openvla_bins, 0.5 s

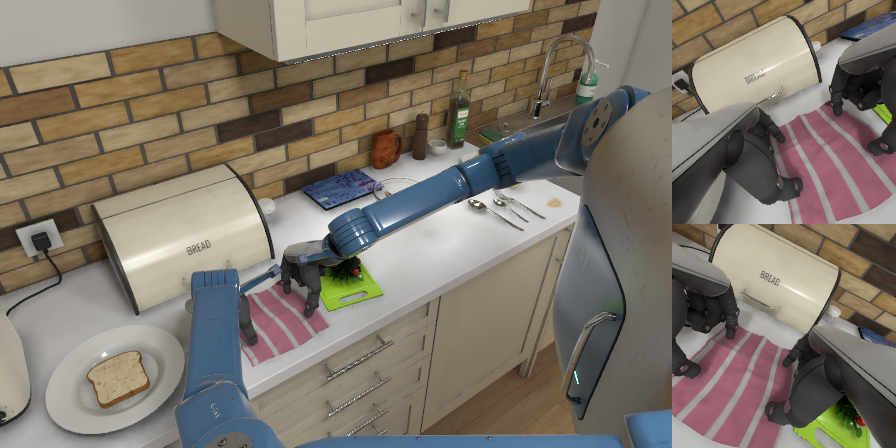R -93 180 1186, -16 88 46, -57 -46 68, 50, tips 22 17 177, 21 115 178, 9 62 105, -14 57 94, -30 56 84. L -214 229 1117, 21 72 66, 57 45 -68, 49, tips 22 -18 176, 22 -115 178, 9 -62 105, -14 -57 94, -30 -56 85. Camera 1765, -2 -82 -58

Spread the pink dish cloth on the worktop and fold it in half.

129 133 131 128 128 128 93 128 128 128 128 128 128 128 128 128 128 128 128 128 128 128 128 133 131 128 128 128 92 128 128 128 128 128 128 128 128 128 128 128 128 128 128 128
